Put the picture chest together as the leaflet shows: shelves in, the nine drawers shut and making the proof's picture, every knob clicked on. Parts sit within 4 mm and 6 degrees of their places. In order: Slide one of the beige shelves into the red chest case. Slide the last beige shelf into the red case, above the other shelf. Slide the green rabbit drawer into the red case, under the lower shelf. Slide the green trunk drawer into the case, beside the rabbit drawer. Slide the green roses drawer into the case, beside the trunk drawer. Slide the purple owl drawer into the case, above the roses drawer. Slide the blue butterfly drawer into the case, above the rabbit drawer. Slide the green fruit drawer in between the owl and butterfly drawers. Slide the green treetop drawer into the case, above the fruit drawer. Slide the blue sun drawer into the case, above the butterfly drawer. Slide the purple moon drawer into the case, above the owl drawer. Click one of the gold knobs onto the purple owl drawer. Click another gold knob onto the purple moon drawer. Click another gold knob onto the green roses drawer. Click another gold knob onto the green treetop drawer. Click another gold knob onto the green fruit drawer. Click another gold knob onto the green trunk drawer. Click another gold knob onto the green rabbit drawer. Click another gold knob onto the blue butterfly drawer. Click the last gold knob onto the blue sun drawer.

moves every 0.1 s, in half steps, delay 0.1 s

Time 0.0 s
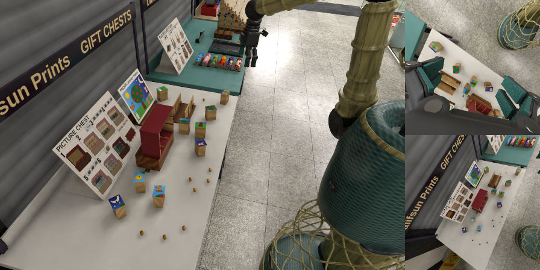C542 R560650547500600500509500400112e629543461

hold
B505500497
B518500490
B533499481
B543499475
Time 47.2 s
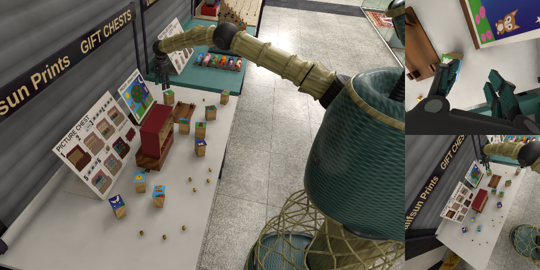C542 R450724609500600500436500577064e532617534

R536496464
R537500469
R530500476
R520498480
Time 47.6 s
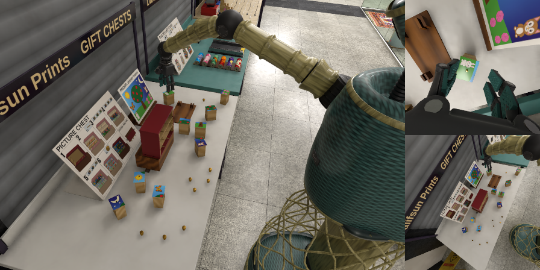C542 R459722601500600500437500578064e533603530

hold
R502498496
hold
hold
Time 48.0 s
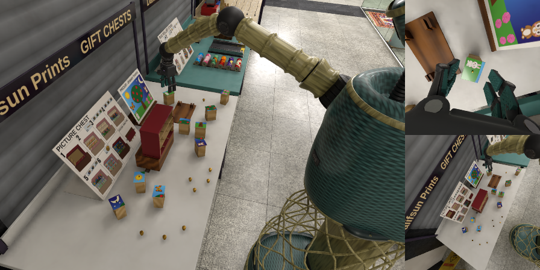C542 R460722600500600500437500578064e534600529

R501508497500502500503
R501518497
R500526500
R500528500500500500493
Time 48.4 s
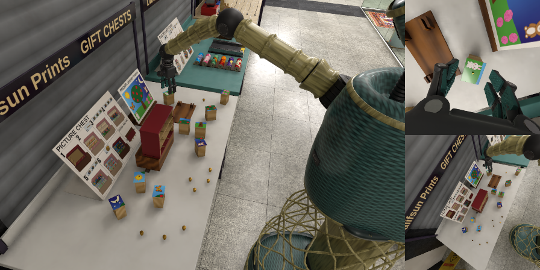C542 R460725600500600500438500578067e533601529

R502524499
R501516497500500500491
R501508497
R502504499
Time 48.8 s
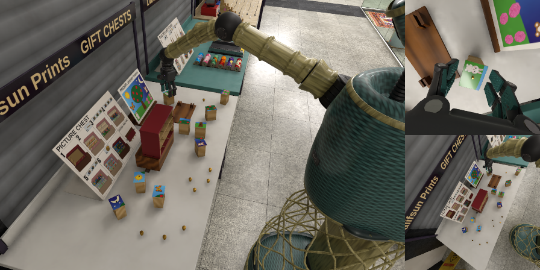C542 R460730600500600500438500578067e532605530

hold
hold
R499498498500500500478
hold
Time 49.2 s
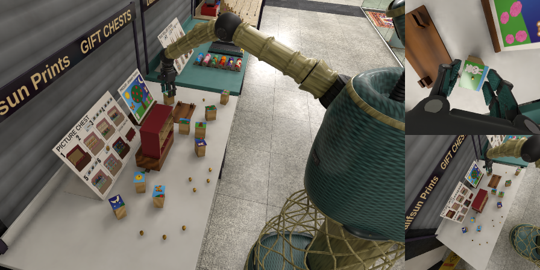C542 R461731600500600500438500578058e532606530

hold
R502498499
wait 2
R501472497
R503446493
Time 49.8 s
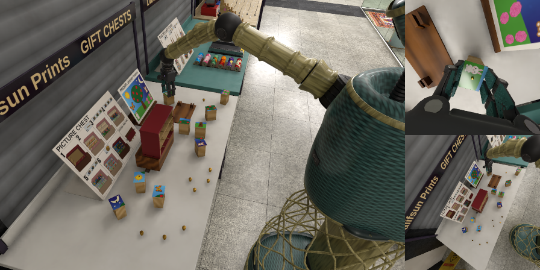C542 R460731600500600500438501578045e532606530

R509426470500498500500
R517424446500494500500
R524430427500492500500
R529446416498490501500
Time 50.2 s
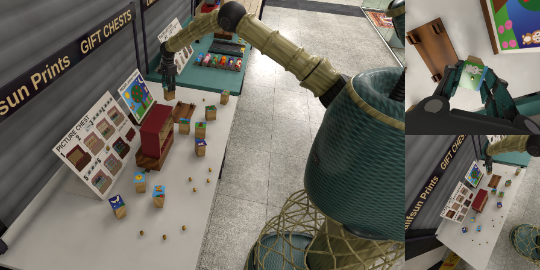C542 R462717594499600500436500577045e535591525

R535458412498488501500
R539464410496486501500
R540466409496484501500
R542470408497482502500
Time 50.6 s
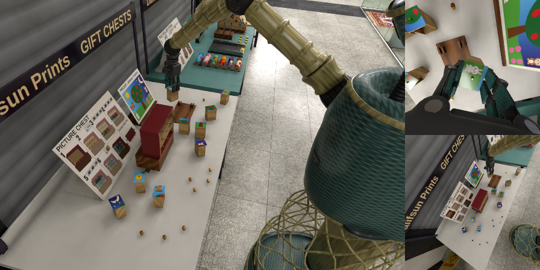C542 R469708575498600499430499571045e541572516

R541476406496478505500
R541480406494476506500
R543484405493474507500
R542490403492470510500e558452515
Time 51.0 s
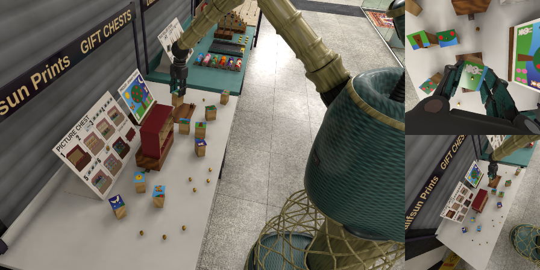C542 R479702555494600496419497559045e550557510

R541494406492468513500
R538498408492468513500
R532502414491470515500
R528504419492470520500
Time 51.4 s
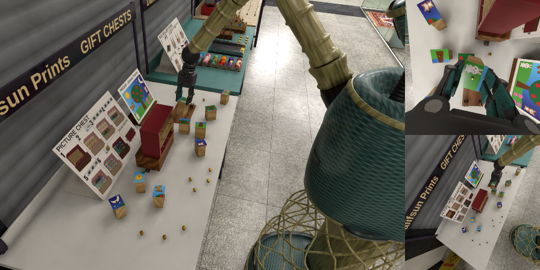C542 R486701537488599490409493541045e562548514

R527508425493470522500
R525510429491472523500
R520512429490476525500
R518514433492478527500
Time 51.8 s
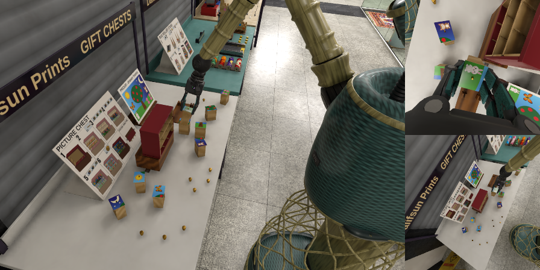C542 R493703518475595480404479518045e573547527

R516516437493478529500
R511516437494482530500
R510518438493486533500
R508520440494488535500
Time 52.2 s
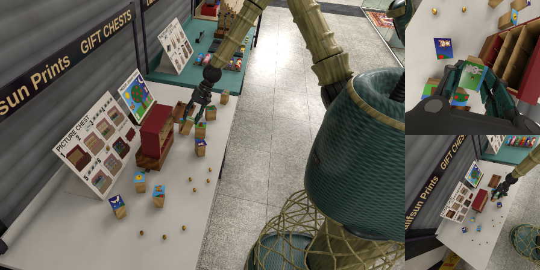C542 R497706503459586470409459505045e583557546

R508520442495492537500
R504522445497496535500e514602579
R502522448498498537500e502604565
R500522450500502536500
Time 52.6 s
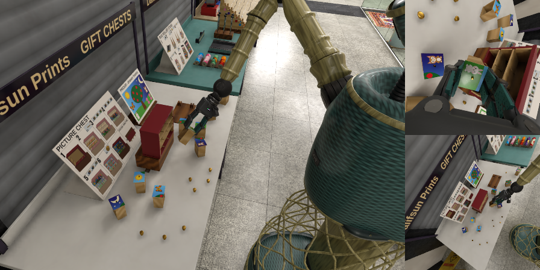C542 R498710492443574465421439500045e587576564

R501522454501506535500
R500520460500508533500e464590521
R497520463501510531500
R497520466503514529500
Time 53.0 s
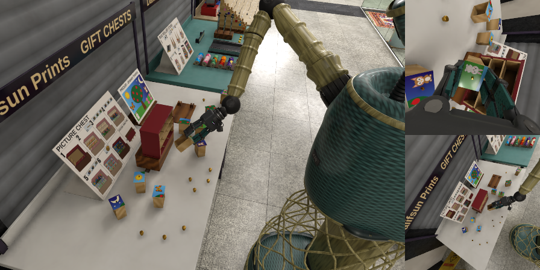C542 R498715480422554468442418502045e581596571

R495520467504516528500
R494520468504518528500
R495518470506518527500
R493518471506522527500
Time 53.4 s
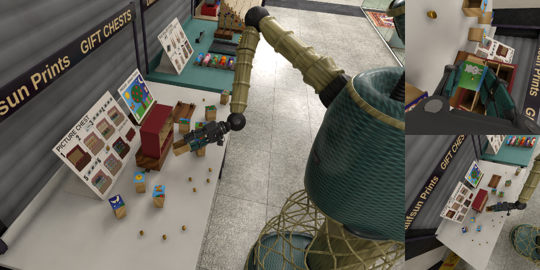C542 R496718473409537479461408504045e566611567

R493518471506524527500
R491518472508526526500
R490516478509528525500
R490516481508530523500
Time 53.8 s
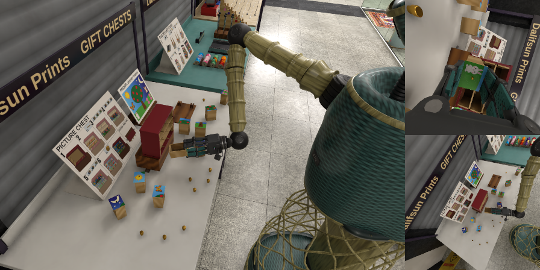C542 R495721468402521494478402505045e547627555

R487514484507528522500
R489510491505524516500
R489506495505518511500
R487502499503512508500
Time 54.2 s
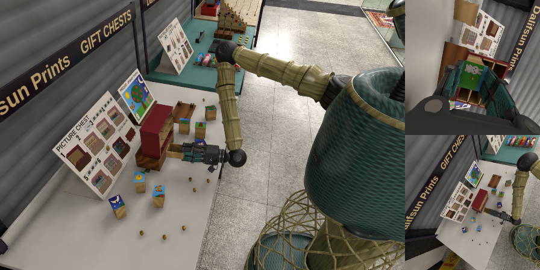C542 R492724464402504518496400501045e535641543

R486502500502506503500
R489500502
hold
hold
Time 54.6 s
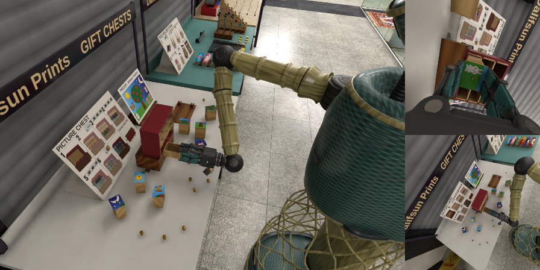C542 R489725465403500524500400500045e533644540

R501500497
R496500498
R493500500
R489500502
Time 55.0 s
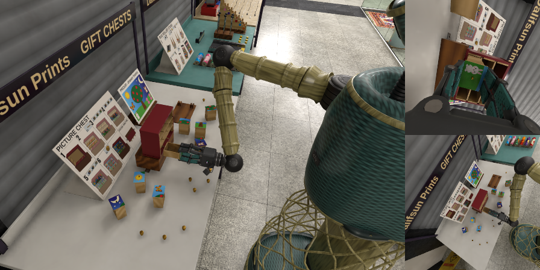C542 R489725464403500523500400500045e533644539

R489500502
R489500502
R489500502
R489500502
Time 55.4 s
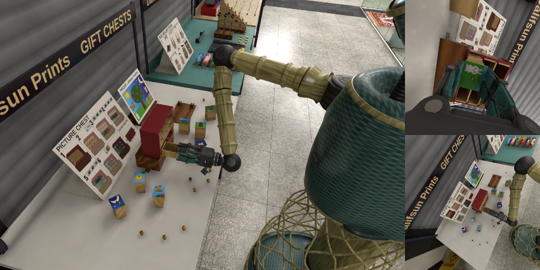C542 R487725465403500523500400500045e533643540

R491500501
R491500501
R491498501
R491498501
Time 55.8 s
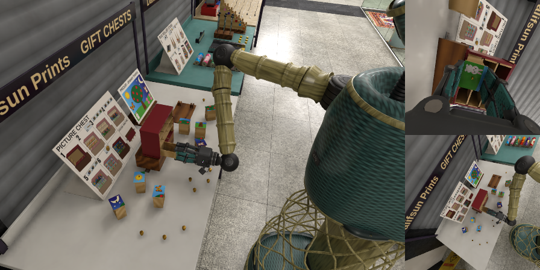C542 R484725466403500524500400500045e533643540

R489500502
R489500502
R489498502
R489498502
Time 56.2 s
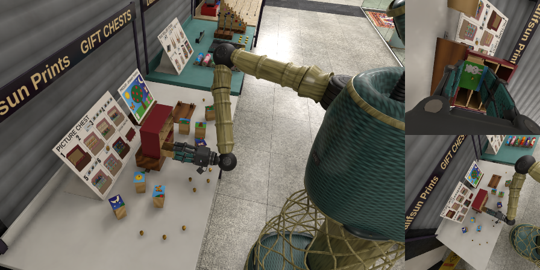C542 R482725466403500523500400500045e533642540

R489500502
R491500501
R491500501
R489498502
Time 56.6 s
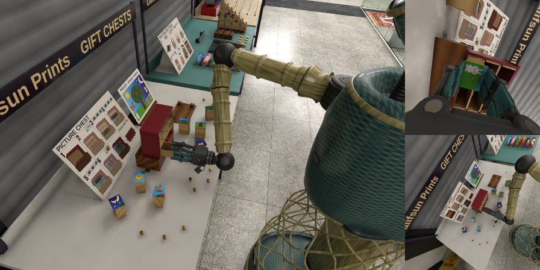C542 R480725467403500523500400500045e533642540

R489498502
R489500502
R489500502
R489500502
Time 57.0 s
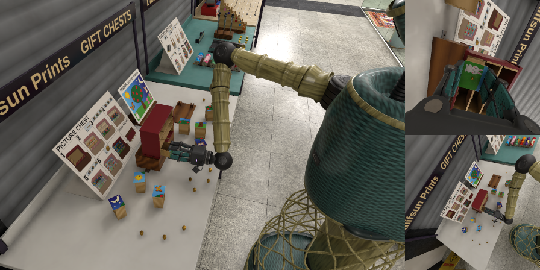C542 R478725467403500523500400500045e534641540

R491500501
R491500501
R489500502
R489500502
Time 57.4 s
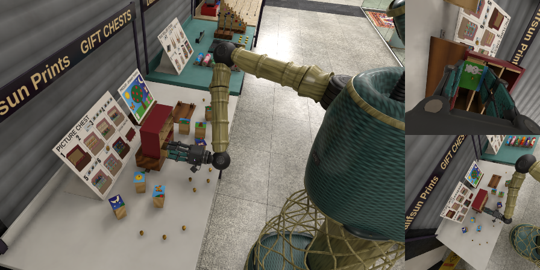C542 R475725468403500523500400500045e534641540

R489498502
R489498502
R491500501
R491500501
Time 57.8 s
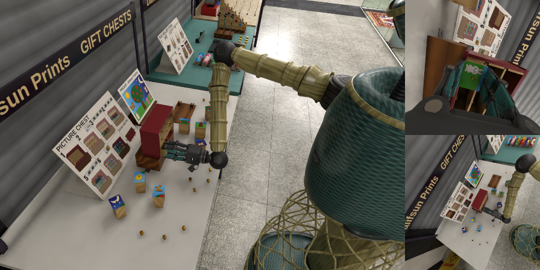C542 R473725468403500523500400500045e534640540

R491500501
R494500502
hold
hold
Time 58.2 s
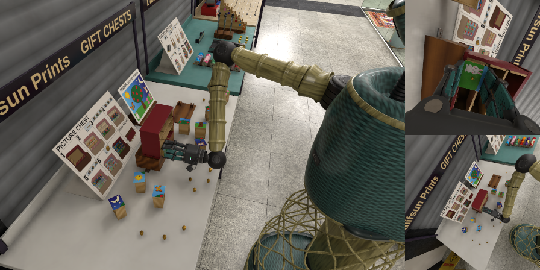C542 R471725469403500523500400500045e534640540

R500498500498500501514
R500498500498500501511
hold
R501500497
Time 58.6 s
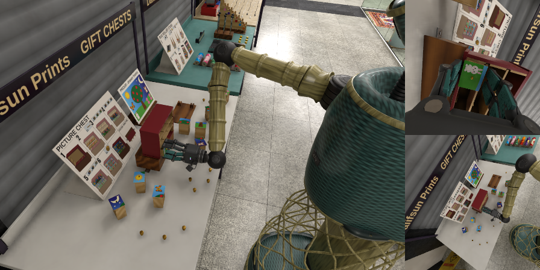C542 R471725469403500523500400500056e534640540

hold
R503500498
R508500497
R512498497
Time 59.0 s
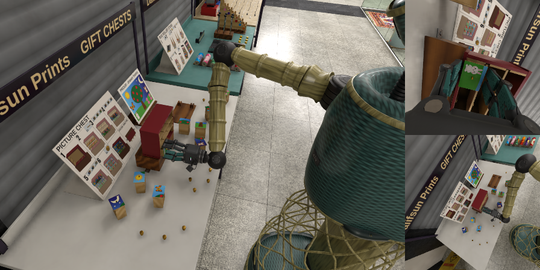C542 R471725469403500523500400500056e534640540

R512498497
R511500498
R509500496
hold
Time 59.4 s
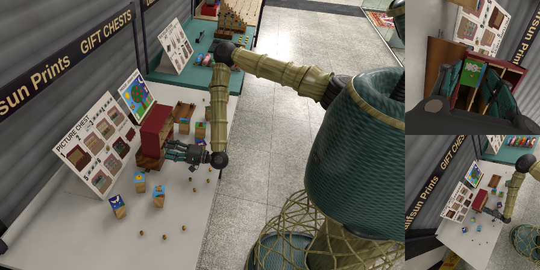C542 R473725468403500523500400501056e534640540

hold
R500500500502500499464
hold
R502498499500500500500
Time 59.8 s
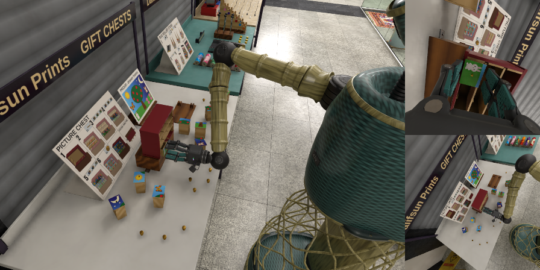C542 R474725468403500523500400500044e534640540

hold
R500500500
R497500499
R494500502
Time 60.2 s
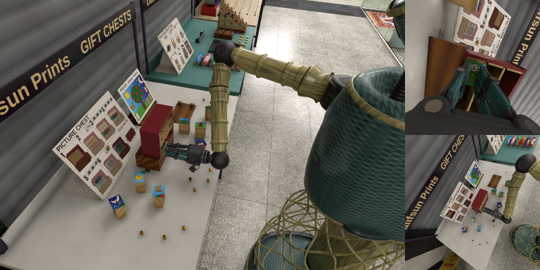C542 R474725468403500523500400500020e534640540

R494500502
R494500502
R493500500
R491500501
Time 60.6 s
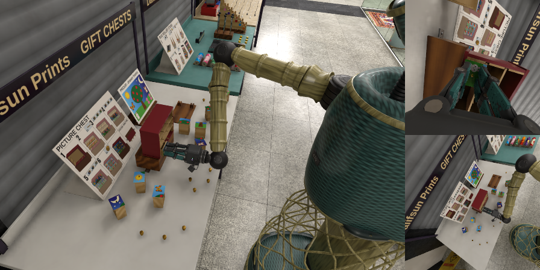C542 R472725469403500523500400500020e534640540

R493500500
R493498500
R491498501
R492500503
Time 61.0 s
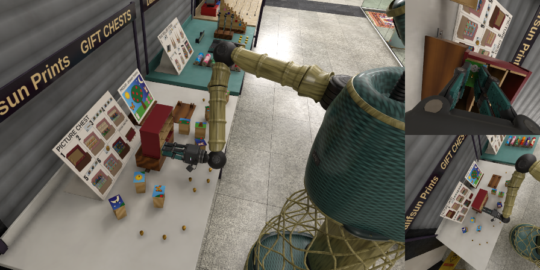C542 R471725469403500523500400500020e534640540

R500500500
hold
hold
hold
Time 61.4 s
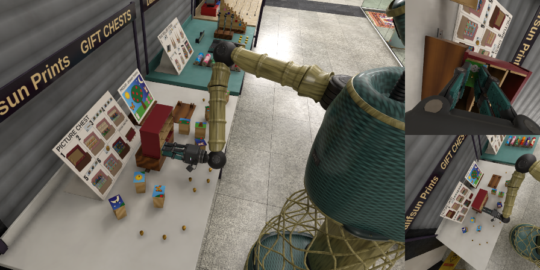C542 R471725469403500523500400500020e533640540

hold
hold
R523498495499500498500
R543498489494502494500
R546496489487504484500
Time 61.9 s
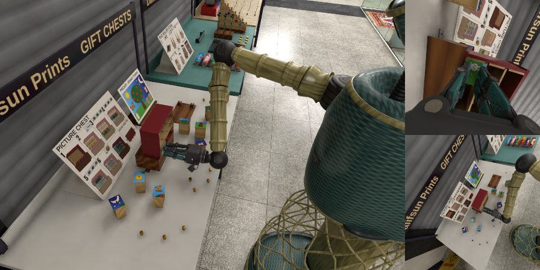C542 R474725468403502524499400501020e534640540

R538494492480508477505
R533490495476510475500
R529488500476512475507
R524484508476512475500
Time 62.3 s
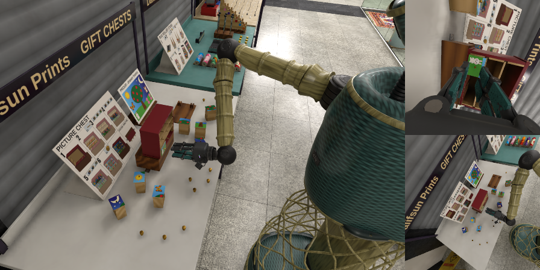C542 R482723467406522528483403517028e538639546

R522482515476514475504
R520482520476516475500
R519484526476516475504
R518484531477516477500
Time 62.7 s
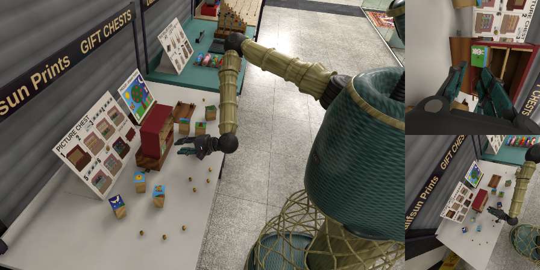C542 R487720471416544532468413537036e546635554

R519482536477518477504
R516482539477518477500
R517482544480520477504
R519484547480520477500
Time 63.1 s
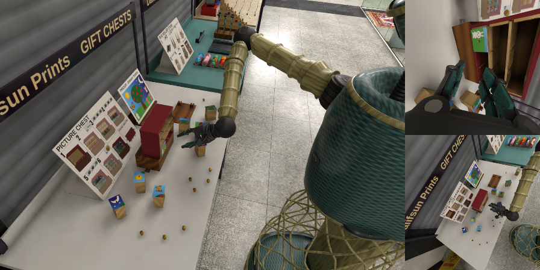C542 R491716479430564533460427556045e558630565

R519486550478520478504
R519488554480522477500
R519488554480522477504e565500536
R517488556480522477500
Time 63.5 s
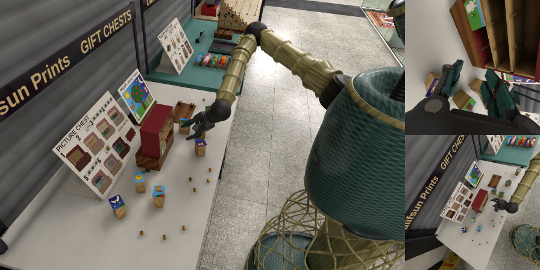C542 R496713491448579532459444572053e572628574

R520490559482524476504
R518490560483524478500
R517496558483524478500
R517496558484524475500
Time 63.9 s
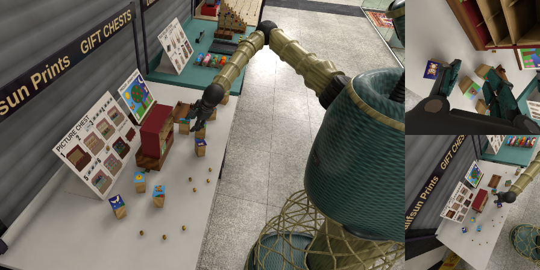C542 R500712504468591526465463586058e586628581

R519496557484524475500
R519498554485522477500
R518500553486522476505
R517502548487524473500
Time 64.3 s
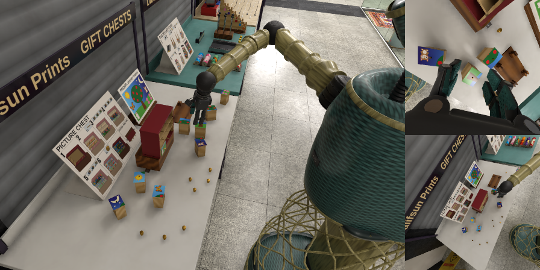C542 R503711515486597519475478594058e596629585

R515504541489522472500
R514508532490522473497
R514512524490522473500
R513516513490522471500
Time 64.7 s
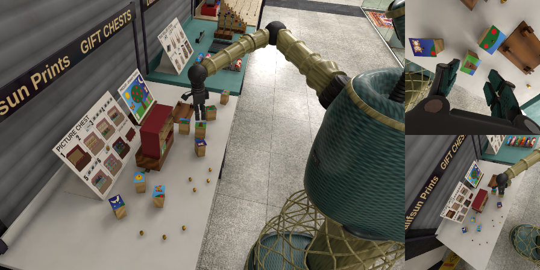C542 R507713525512599508490493599061e598630586

R509520503492520469500
R504522495495516474500e463506488
R502520492497514481500
R502520492498510487500
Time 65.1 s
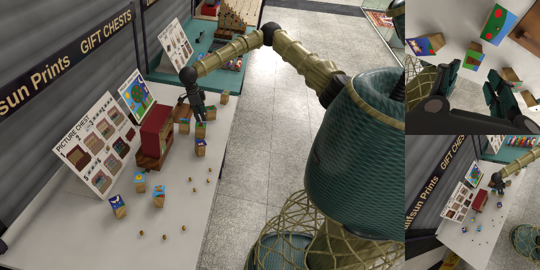C542 R509716526531595500503499600061e592631584

R501518494499504491500
R501510494
R501502497
hold
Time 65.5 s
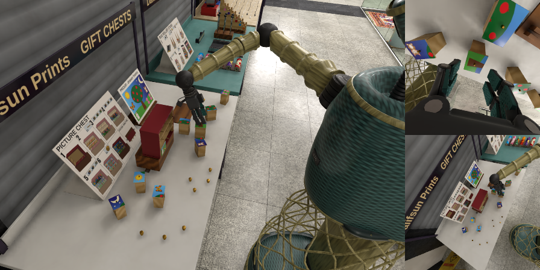C542 R509720525538593497507500600061e588631582

hold
R500508500501502502500
R498520501501502502503
R500528500
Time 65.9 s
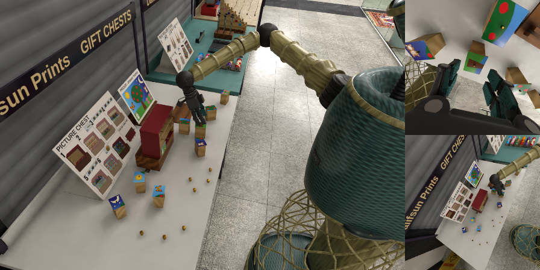C542 R509722525537593497508500600061e588631583

R500532500500500500496
R499534498
R501530497500500500497
R502520499
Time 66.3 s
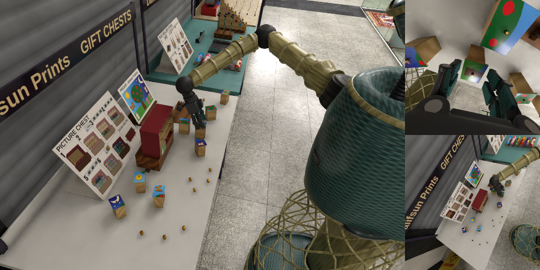C542 R509728525537593497508500600058e586633582

R502512499
R502506499
hold
hold
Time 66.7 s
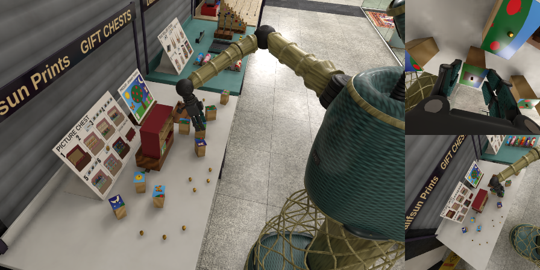C542 R509732525537593497508500600056e585634581

R499498498500500500480
hold
hold
hold
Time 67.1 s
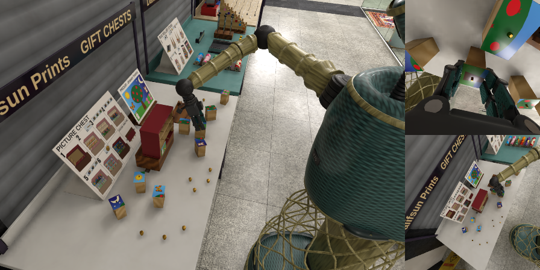C542 R509732525537593497508500600045e585634581

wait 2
R502472499
R507444496
R530432480504500502500
R554432462507498503500
